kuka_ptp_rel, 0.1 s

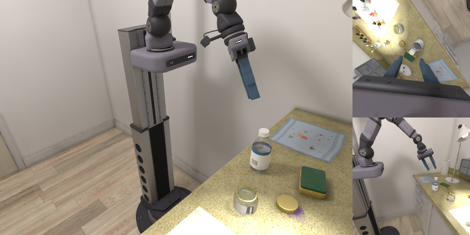R joints 11 23 107 1 20 129, 593 -98 251, 49 -9 -86, -54 75 -39, 60. Torso joints 992. Camera 914 -699 553, -65 58 -49, 69 72 -5

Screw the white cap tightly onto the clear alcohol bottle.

END
